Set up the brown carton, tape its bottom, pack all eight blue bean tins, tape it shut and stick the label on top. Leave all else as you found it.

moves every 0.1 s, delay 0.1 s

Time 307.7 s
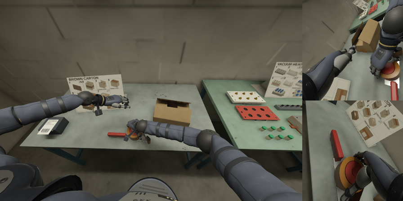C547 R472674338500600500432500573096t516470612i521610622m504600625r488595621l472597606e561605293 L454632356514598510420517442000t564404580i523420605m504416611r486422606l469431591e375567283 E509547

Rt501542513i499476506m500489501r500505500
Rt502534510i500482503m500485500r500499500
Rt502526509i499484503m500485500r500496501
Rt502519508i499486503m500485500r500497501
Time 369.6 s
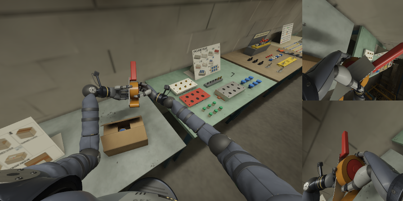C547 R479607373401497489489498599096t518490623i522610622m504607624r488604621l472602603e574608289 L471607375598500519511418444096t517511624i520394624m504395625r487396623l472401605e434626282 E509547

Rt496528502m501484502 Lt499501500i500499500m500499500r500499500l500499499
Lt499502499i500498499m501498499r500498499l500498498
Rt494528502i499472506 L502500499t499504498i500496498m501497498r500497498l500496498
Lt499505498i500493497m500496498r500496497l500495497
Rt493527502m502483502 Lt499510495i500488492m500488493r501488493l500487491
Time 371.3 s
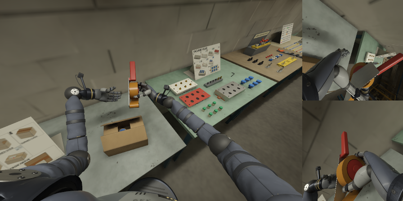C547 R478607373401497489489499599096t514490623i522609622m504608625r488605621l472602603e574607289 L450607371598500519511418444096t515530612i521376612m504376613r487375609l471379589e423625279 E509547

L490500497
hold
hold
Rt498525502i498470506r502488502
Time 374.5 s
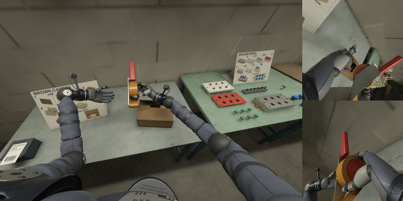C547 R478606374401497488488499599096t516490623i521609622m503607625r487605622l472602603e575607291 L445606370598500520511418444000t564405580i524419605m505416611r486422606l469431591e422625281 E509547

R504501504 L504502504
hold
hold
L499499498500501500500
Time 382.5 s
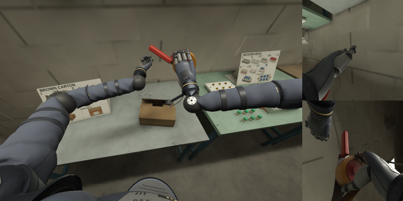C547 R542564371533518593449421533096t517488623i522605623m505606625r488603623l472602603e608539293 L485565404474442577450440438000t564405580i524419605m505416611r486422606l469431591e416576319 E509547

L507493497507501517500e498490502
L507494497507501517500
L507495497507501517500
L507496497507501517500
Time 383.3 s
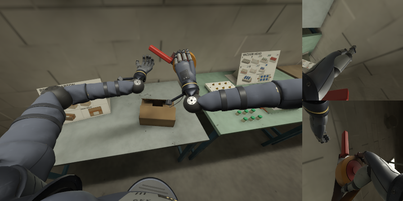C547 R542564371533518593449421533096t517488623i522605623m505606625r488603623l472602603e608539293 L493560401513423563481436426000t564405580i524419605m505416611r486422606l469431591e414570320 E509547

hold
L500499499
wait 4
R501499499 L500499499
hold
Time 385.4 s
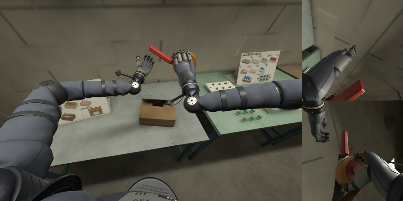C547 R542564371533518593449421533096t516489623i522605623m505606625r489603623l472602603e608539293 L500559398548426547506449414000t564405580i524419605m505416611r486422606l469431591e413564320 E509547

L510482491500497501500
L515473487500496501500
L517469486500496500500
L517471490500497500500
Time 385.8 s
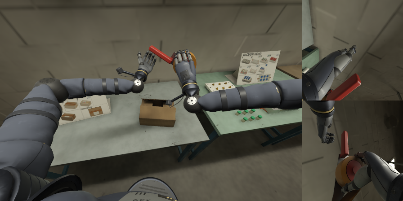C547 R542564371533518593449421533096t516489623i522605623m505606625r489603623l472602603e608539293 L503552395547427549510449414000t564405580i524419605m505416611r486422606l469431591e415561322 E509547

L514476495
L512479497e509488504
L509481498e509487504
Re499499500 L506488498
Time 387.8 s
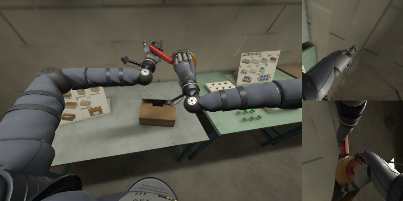C547 R542564371533518593449421533096t516488623i522605623m505606625r488603623l472602603e608538293 L511539392546427550512449415000t564405580i523428600m505447582r488447584l470438586e421554324 E509547

Li500506496m500501497r500502497
Lm500501496r500502497
Li500504497l500502499
Li500503497m500501496r500501497
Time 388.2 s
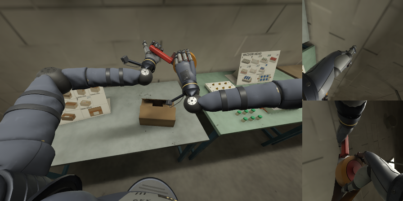C547 R542564371532518593449420533096t516488623i522605623m505606625r488603623l472602603e608538293 L511539392546427550512449415000t564405580i523435595m505448579r488449581l470442584e421554324 E509547

Li500503497r500501497
Li500503497m500501496r500501497l500501499
Li500503497r500501497l500501499
Li500503497m500501496r500501497
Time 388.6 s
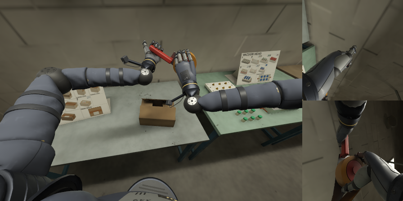C547 R542564371532518593449420533096t516488623i522605623m505606625r488603623l472602603e608538293 L511539392546427550512449415000t565405580i523439591m505449578r488450578l470444583e421554324 E509547

Li499503497r500501497l501501499
Li499503497m500501496r500501497
Li500503497l500501499
Li500502497r500501497l500501499
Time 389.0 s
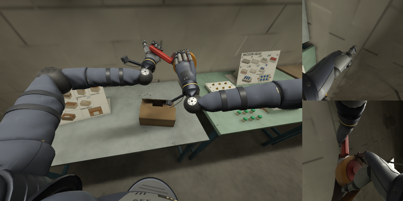C547 R542564371532517593449420532096t516488623i522605623m505606625r488603623l472602603e608538293 L511539392545427550512449415000t565405580i522441588m505450577r488451576l470445582e421554324 E509547

Li500502497m500501496
L501500499t499499500i500502497r500501497l500501499
L501500500498500500500i500502497l500501499
L501501501496499500500i500502497m500501496r500501497
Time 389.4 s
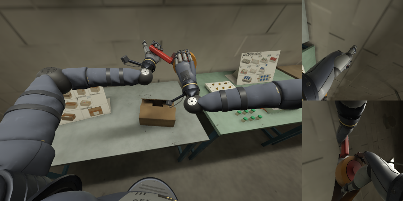C547 R542564371532517593449420532096t516488623i522605623m505606625r488603623l472602603e608539293 L511539393545426550512449415000t565406580i522443585m505451577r488452575l470446581e421554325 E509547

L500500502496499500500i500502497l500501499
L500500503496499499500i500502497r500501497l500501499
L500500503495499499500i500502497m500501496
L500500503495499500500i500502497r500501497l500501499
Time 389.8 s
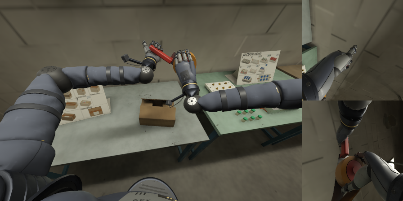C547 R542564371532518593449420533096t516488623i522605623m505606625r488603623l472602603e608538293 L511539394544429555514444418000t567406580i523444582m505452576r488454574l470447579e422553325 E509547

hold
Li500501497m500500498r500500498l500502498
Li500501497m500500497r500500498
Rt496527502r501491502 Ll500502498
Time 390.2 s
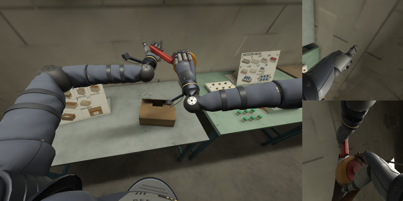C547 R542564371533518593449421533096t516489623i522605623m505606625r488603623l472602603e608538293 L511539395543432559515441421000t567406580i522446581m505453575r488455573l470448578e422552325 E509547

Rt498521503i499482504m500488501r501493501l500499501 Li500501497l501501498
R500500500t499507502i499494502m500496501r500498500l500500501 Lm500500496r500501497
Rt500499500i500501500m500501500r500501500l500501499 Li500501497
Rt499499500i500502499m500502499r500503499l500503498
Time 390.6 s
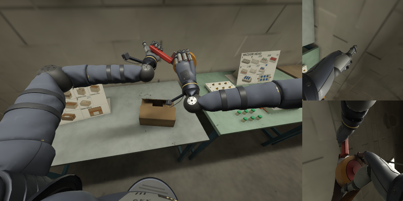C547 R542564371533518593449421533096t517487622i522606623m504606625r488603623l472602604e608538293 L511539395543432559515441420000t567406580i522446580m505453575r488455573l471449577e422552325 E509547

Rt499500500i500503498m500504498r500504499 Li500501497m500500496r500501497l500501499
Rt499500500i500504497m500505497r500505498l500505497
Rt498493496i499510494m500507496r500508496l500510494
Rt497493495i499508496m500505497l500508495 Li500501497m500500496r500501497
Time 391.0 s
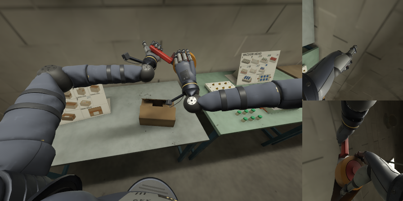C547 R542564371533518593449421533096t518482621i522609621m504610624r488607621l473602603e608538293 L511539395543432559515441420000t567406580i522446580m505454574r488456572l471449576e422552325 E509547

Rt496494494i499504498r499505497l499505497 Ll500501499
Rt498496497i500498502l499504497
Rt499497497 Li500501497
Rt498501500 Lr500501497l500501499
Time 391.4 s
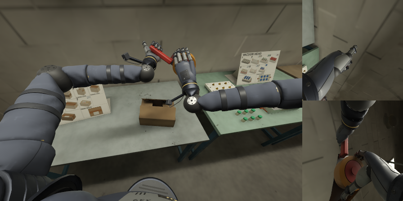C547 R542564371533518593449421533096t514474615i521616618m504615621r488614617l472610599e608538293 L511540395544432558515442420000t567406580i522447580m505454574r488456572l471450576e422552325 E509547

Rt499504502r500501500 Lm500500496
Rt501506504
Rt500505503 L500499500
Rt502502501 Ll500501499
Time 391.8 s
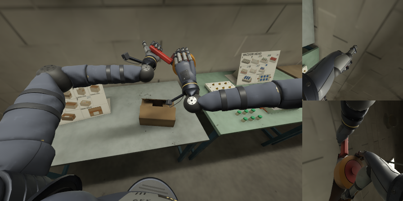C547 R542564371533518593449421533096t514477617i521614619m504615621r487615617l472610598e608538293 L511540395544432558515442420000t567406580i522447580m505454574r488457572l471450576e422552325 E509547

Lr500500497
Rt501500500
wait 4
Rt500495497i500508494m500508494r500507494l499509492
Rt500491495i500510493m500510493r500510492
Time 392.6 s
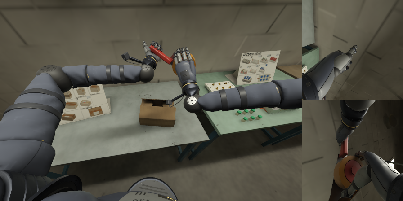C547 R542564371533518593449421533096t515480618i521614619m504615621r487615617l472611598e608538293 L511540395544432558515442420000t567406580i522447580m505454574r488457572l471450576e422552325 E509547

Rt499491495r500508494
Rt499494496r500504497l499503497
Rt500497498
Rl500501499
R497498492t501500499
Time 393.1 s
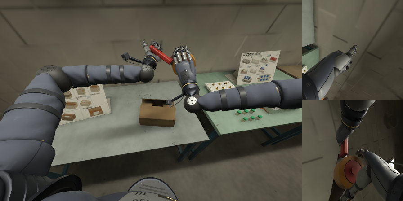C547 R542564371533518593449421533096t514470613i521624613m504625614r487625610l471620589e608538293 L511540395544432558515442420000t567406580i522447580m505454574r488457572l471450576e422552325 E509547

R493496479
R492501470e498500501
R494513469e498506503
R496520475e499516504
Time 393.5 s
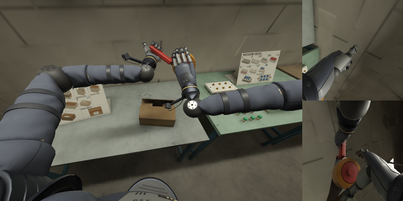C547 R540563364533518593449421533096t515469612i521624613m504625614r487625610l471620589e608538293 L511540395544432558515442420000t567406580i522447580m505454574r488457572l471450576e422552325 E509547

R499521483e502525502
R501516490e504521500
R501508495e501510500
Re500503500
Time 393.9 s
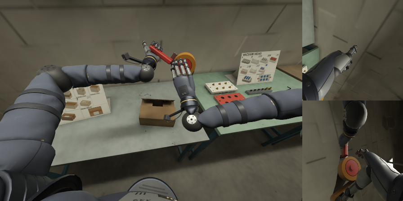C547 R539571356533518593449421533096t515469612i521624613m504625614r487625610l471620589e609546294 L511540395544432558515442420000t567406580i522447580m505454574r488457572l471450576e422552325 E509547

hold
hold
Rt504502502i500501499
Rt533523508i501506496m500505499r500502500
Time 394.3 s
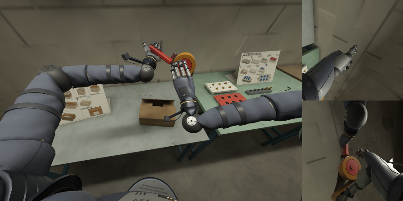C547 R539572356533518593449421533096t515469612i521624612m504625614r487625610l471620589e609547294 L511540395544432558515442420000t567406580i522447580m505454574r488457572l471450576e422552325 E509547

Rt559555501i503510493m500511498r499507497l498501499
R500499499t560584482i504514490m500523492r497511495l494501498
Rt527597462i504510491m500522490r496516490l491502497
Rt486584459i503508492m500513493r496511493l492501498
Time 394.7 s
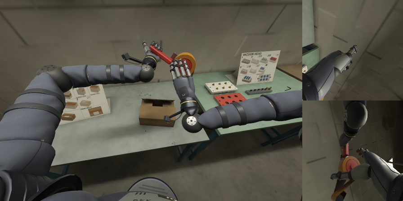C547 R539572356533518593449421533096t574519614i524634605m504638611r486632607l469621589e609547294 L511540395544432558515442420000t567406580i522447580m505454574r488457572l471450576e422552325 E509547

Rt472552474i501505495r498505496
Rt477524488m500502498r499503497l497502497
Rt490506499
R498503500498501501500t495502501r500502498
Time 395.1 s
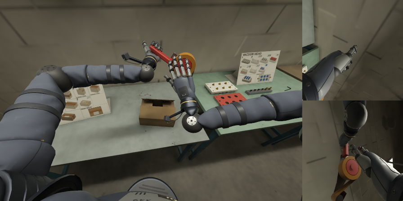C547 R539572356533518593449421533031t561602574i527643597m504651604r482643599l461620589e609547294 L511540395544432558515442420000t567406580i522447580m505454574r488457572l471450576e422552325 E509547

R493510501495501504500
R488519503492501506500l499503497
R483528504489502508500e484518512
R481532505486503510500t501500500e481518513 L497493501
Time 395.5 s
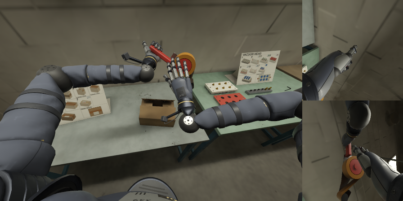C547 R537577356533526591453421539030t556604575i526643597m504653602r482645597l461620589e606550296 L511540395544432558515442420000t567406580i522447580m505454574r488457572l471450576e422552325 E509547

R480533506485503511500l500502497e482521511 L492484504
R480534505485502511500e482521509 L488473508i500501496
R480534505486502510500l500500499 L486465510
R481533506486502510500t498501500 L493467508500500501500l500501499
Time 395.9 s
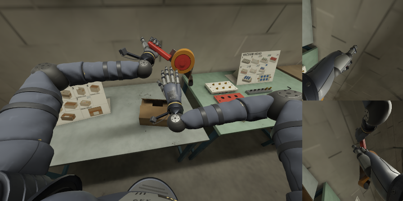C547 R529592359531550581468425558030t557603574i526643597m504653602r482645597l460623585e598559301 L508534397544432558515442420000t567406580i522447580m505454574r488457572l471450576e420549324 E509547

R481534505485502511500e484521504 L507483502501499506500
R482534506485502511500e483517504 L523502495503498510500
R482534507486503511500t501500500 L536514488504498513500m500500495
R482534506486503511500 L542522485505498515500i500501497
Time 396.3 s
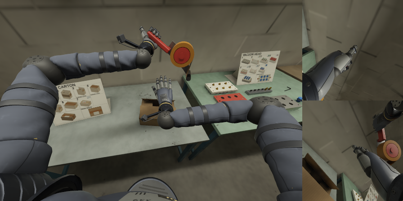C547 R520608361524570567481436574029t556604574i526643597m504653602r482645597l460623585e592568303 L511527398550434556522447418000t567406580i522447579m505454574r488457571l471451576e422544324 E509547

R482534506486502511500 L543522484505498514500
R482534506486502510500t499500500e487517500 L543522484505497514500
R481534506486502510500t498501500e485514501 L543522484505497515500
R482534506486502511500e485517499 L543523484505498515500l500501499
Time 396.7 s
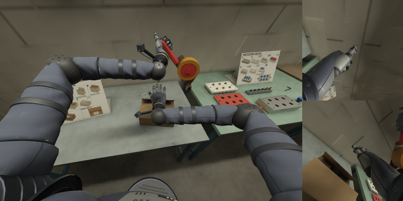C547 R512624363514586549493451587030t557603574i526643597m504653602r482645597l460623585e585577303 L529537392563443553536461415000t567406580i522448579m505455573r488457571l471451575e436545328 E509547

R483535506486502511500t500501500e486517498 L543523484505498515500
R487539505489502508500t500500499e486518497 L543522483505498515500
R493542503495501504500t501500500e489521494 L543522483505498516500
R497542500499500502500e490521493 L541522485505498515500
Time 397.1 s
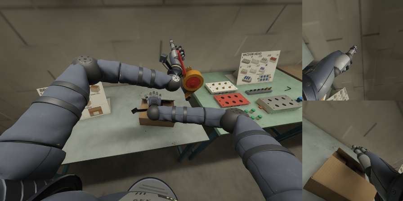C547 R504640366502595531503469595030t557604574i526643597m504653602r482645597l460623585e578584303 L548548385574455550546479414000t567406580i522448579m505455573r488457571l471451575e452546328 E509547

R499537499 L537522486505498513500
R500532499 L528521488504498510500l500501499
R500531499t498501500r500500499 L518520492502499507500e516517497
R500533498e496510495 L508520497500500504500r500500497e504525499
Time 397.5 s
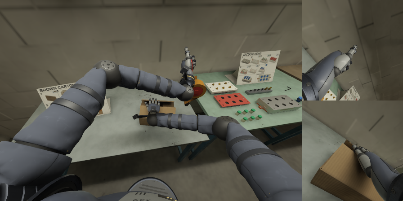C547 R503656366500595530503470595030t557604573i526644596m504653602r482645597l460623585e574592300 L564558379580466549551496414000t567406580i522448579m505455573r488457571l471451575e467549327 E509547

R500537499t500499502r500499501l500500501e489514494 L500522501e498528500
R501535501t501498503i501498502l500500501 L496525504l500501498e494531499
R501527502t501498503m500499502r500499502l500499502 L496529503e496532498
R501519499m500499502r500498503l500498503 L496532501500500500500e497527497
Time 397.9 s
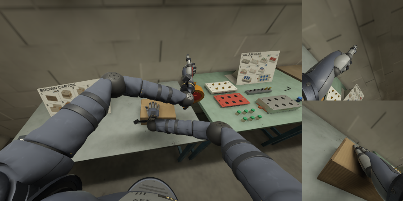C547 R503668366501595532503468595030t555605573i527645595m504655600r482646595l460625583e570598298 L566568379581469549551498414000t567406580i522448579m505455573r488457571l471452575e468562327 E509547

Rt501498502i500497503 L495533500e498523496
R501509499m500496505r500496505l501497504 L494534501e500519496
Rr500495506l501496504 L494535502e501521495
Ri501497504m500495506l501496504 L495531502e499524494
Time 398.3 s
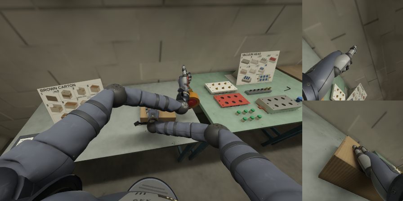C547 R503671367501594534503466594033t555604574i527646593m504657597r482648594l460624585e569599297 L564582379581469549552499414000t567406580i522448579m505455573r488457571l471452574e467572325 E509547

Rt500499501i501495507m501494507r500494506l501497503 L496524502i500501496e498522494
R501509498494500500500i501496505m501493508r500494506l500499500 L497515502
Ri501494507m501492509
R501509498t501499501 L500501501500500501500r500500497
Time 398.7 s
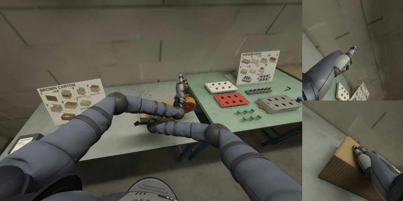C547 R503670367501594534503466594033t555603575i527646594m504656598r482647595l460622586e569599297 L562593379581469549552499414000t567406580i522448579m505455573r488457571l471452574e467580323 E509547

Rt500500501i501494507m501491510
Rr500495506l499501500
Rt500500501i500493507m501491510 L500499502
Rm501490511r500494507l500500501
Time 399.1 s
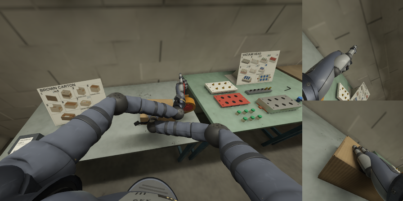C547 R503670367501594534503466594032t555604575i527645595m504656599r482646595l460623585e569599297 L562593379582469549552500414000t567406580i522448579m505455573r488457571l471452574e467580323 E509547

Rt501499501i500493507l500499501 L500500504
Rt501499500m500489511r500494507l500498501 L499501505
Ri500493508m500489511r500494507l500498501
Rm500489512r501493507l500499500 Li500501497
